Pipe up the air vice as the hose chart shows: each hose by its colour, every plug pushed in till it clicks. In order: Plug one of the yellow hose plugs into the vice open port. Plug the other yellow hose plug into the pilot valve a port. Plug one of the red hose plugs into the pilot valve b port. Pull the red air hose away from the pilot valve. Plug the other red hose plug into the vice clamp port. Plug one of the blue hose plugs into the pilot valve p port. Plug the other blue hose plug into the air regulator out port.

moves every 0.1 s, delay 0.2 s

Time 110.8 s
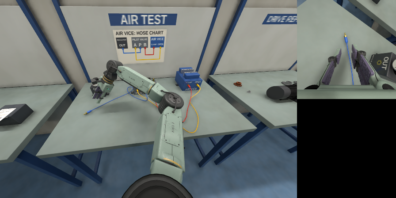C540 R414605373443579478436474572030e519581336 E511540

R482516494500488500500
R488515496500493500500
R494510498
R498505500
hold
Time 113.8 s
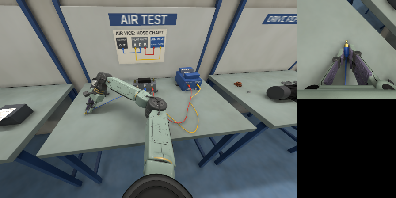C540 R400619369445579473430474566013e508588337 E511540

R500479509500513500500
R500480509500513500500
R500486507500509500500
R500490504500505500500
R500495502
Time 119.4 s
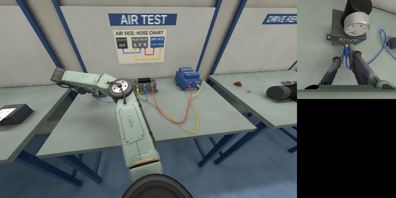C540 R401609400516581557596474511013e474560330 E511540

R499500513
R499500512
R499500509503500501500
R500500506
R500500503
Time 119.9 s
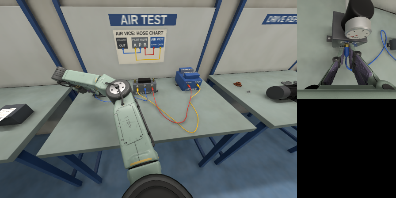C540 R400609401516582555596473511013e472561330 E511540

R501499500
R501499498
R501499497
hold
hold
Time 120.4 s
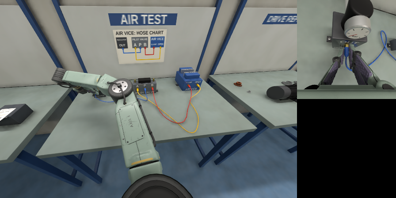C540 R401609400515580558596474511013e475560330 E511540

R500499498500500500517
hold
hold
R501500499499501499500
hold
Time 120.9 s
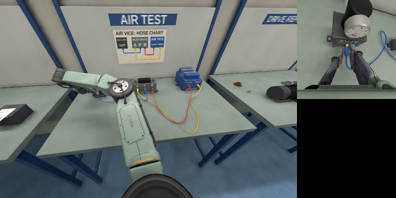C540 R400609400515580558596474511029e475560330 E511540

hold
R500500500
R499496498
R498491494
R498482487
R499475480500500500540
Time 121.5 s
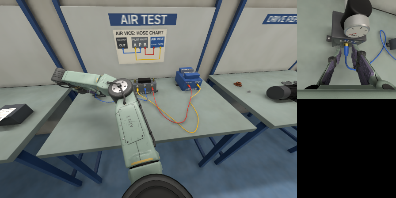C540 R400608399516580558596474511030e475559330 E511540

R502469473500500500540
R504468468500500500540
R506468464500500500540
R507472464500500500540
R506475467499500500540
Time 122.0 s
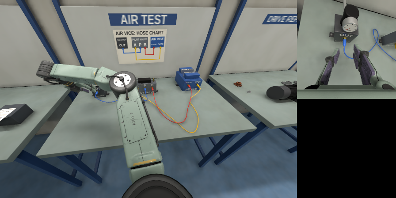C540 R402591384515580558596474511053e480549328 E511540

R507479471499501500540
R505485479499501499540
R503491488499500499540
R501497495
R501500498500501500500
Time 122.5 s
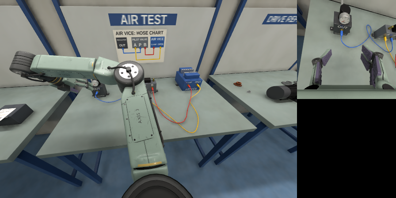C540 R404582371515580558596474511093e484542326 E511540

hold
R500500500500500500500
hold
hold
hold
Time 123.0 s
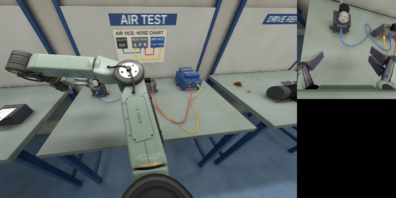C540 R405581370516580558596474511119e485542326 E511540

hold
hold
hold
hold
hold
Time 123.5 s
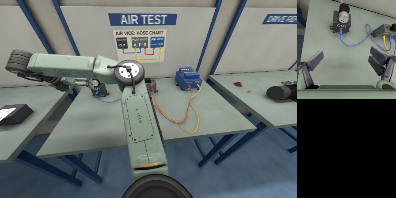C540 R405581370515580558596474511119e485542326 E511540

hold
hold
hold
hold
hold
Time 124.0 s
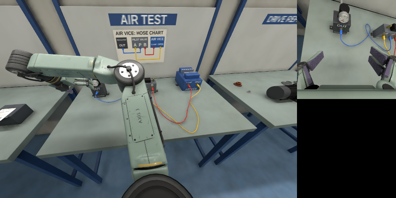C540 R405581370515580558596474511119e485542326 E511540

done
